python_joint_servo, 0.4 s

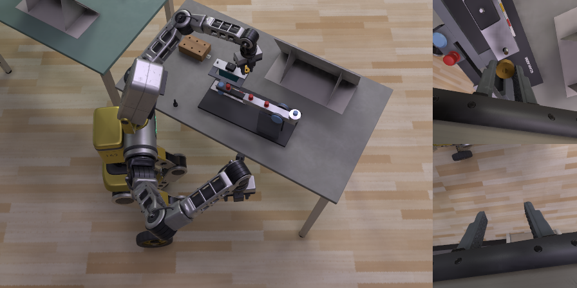R joints 157 52 -128 82 -56 115 -66, 379 -360 430, 0 0 -100, 100 0 0, 59. L joints 118 42 -108 78 -70 96 140, 508 262 267, 0 0 -100, 96 27 0, 27. Torso joints 359. Base. Camera 276 -843 1826, 4 44 -90, 99 -10 -1
right.servo_j([2.744, 0.910, -2.229, 1.423, -0.976, 2.000, -1.157])
right.gripper.move(0.059)
left.servo_j([2.063, 0.727, -1.878, 1.357, -1.224, 1.675, 2.441])
left.gripper.move(0.027)
torso.move(0.359)
base.move(0.000, 0.000, 0.000)

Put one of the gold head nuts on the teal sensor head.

right.servo_j([2.744, 0.912, -2.229, 1.422, -0.976, 2.000, -1.158])
left.servo_j([2.047, 0.774, -1.889, 1.401, -1.245, 1.651, 2.434])
left.gripper.move(0.017)
